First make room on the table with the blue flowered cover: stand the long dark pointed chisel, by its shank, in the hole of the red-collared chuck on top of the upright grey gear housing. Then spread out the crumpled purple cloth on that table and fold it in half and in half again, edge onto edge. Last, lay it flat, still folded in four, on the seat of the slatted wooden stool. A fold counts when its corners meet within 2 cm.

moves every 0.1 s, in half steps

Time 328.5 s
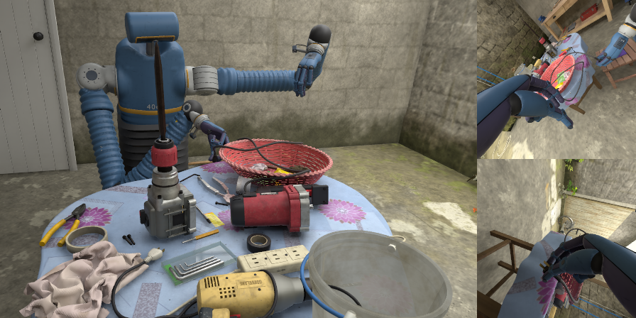C522 R484620554503557418600501504014t515527645i524555642m506555642r491536557e381677578 L565562586496600493544508590036t515485644i523433642m506433643r491468571e586570715

R495406502552500504500e594416434 L499484491500478500500
R497406497552500504500e586414440 L500488494500484500500
R496410492551498501500e565410432 L499490497498490499500
R496422492542498500500e515396395
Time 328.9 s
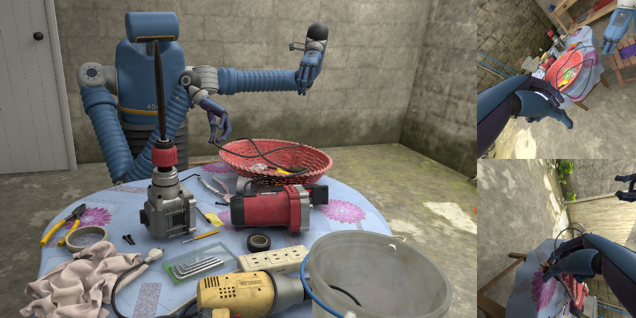C522 R484601555502586448600501506014t514526645i524555642m506555642r491536557e398659564 L565560584497600492532509594036t515485644i523433642m506433643r491468571e586569714

R497438490533500501500e487402395 L496494501500498500500
R496444488529502502500e488418421 L496494501
R498440489532500501500e498428442
R500426483538500501500e503424446
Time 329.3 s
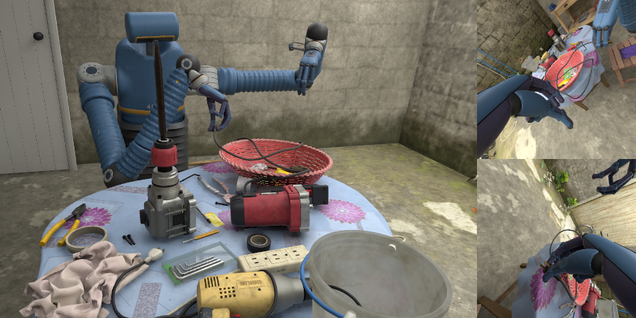C522 R483589554501595469600501507014t514526645i524555642m506555642r491536557e396640545 L565560584497600492531508595036t515485644i523433642m506433643r491468571e586569714

R501418475540500502500e500418447
R503420467538498501500e491420448
R506428460530498500500e479420446
R509432450523500500500e469416444
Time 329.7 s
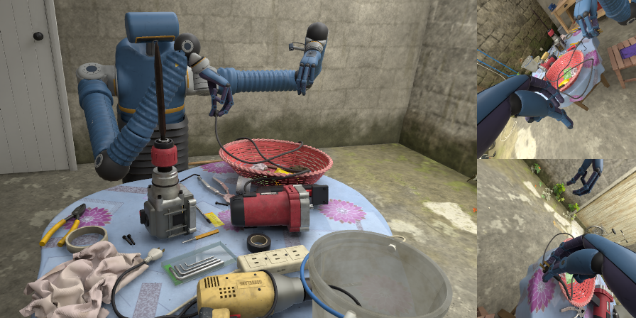C522 R485574548499600494600501508014t514527645i524555642m506555643r491536557e395622533 L565560584497600492531508595036t515485644i523433642m506433643r491468571e586569714

R512434445519500500500e464410447
R514436443515500499500e462408452
R513442445513500498500e460410458
R511450451513500498500e459416462
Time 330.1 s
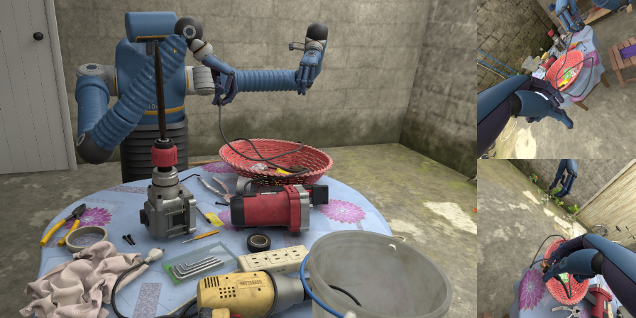C522 R488561536499600506600501509014t514527645i524555642m506555643r491536557e386601522 L565560584497600492531508595036t515485644i523433642m506433643r491468571e586569714

R507460462509500499500e466430471
R505472474505502498500t503513499i498492497e478454484
R503480486503502499500e490474492
hold
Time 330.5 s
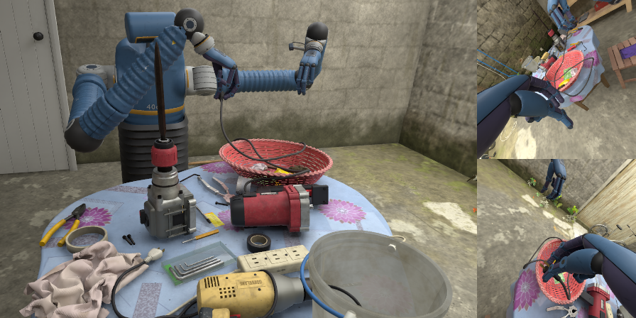C522 R489556532499599510600500508014t515526644i524555642m506555643r491536557e381589518 L565560584497600492531508595036t515485644i523433642m506433643r491468571e586569714

hold
hold
hold
hold
R497496501
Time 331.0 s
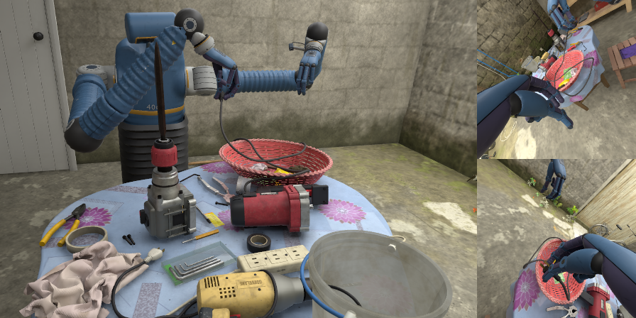C522 R489556531499599510600500508014t515527644i524555642m506555643r491536557e381589517 L565560584497600492531508595036t515485644i523433642m506433643r491468571e586569714

hold
L497496503
hold
hold
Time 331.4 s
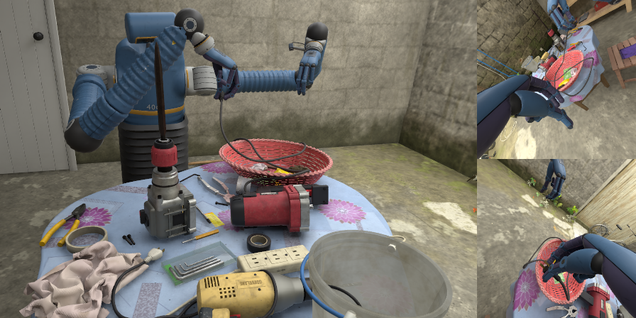C522 R489556531499599510600500508014t515527644i524555642m506555643r491536557e381589517 L565560584497600492531508595036t515485644i523433642m506433643r491468571e586569714

hold
hold
hold
hold
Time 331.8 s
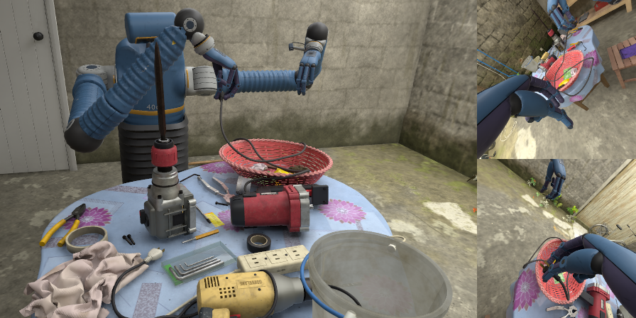C522 R489556531499599510600500508014t515527644i524555642m506555643r491536557e381589517 L565560584497600492531508595036t515485644i523433642m506433643r491468571e586569714

hold
hold
hold
hold
hold
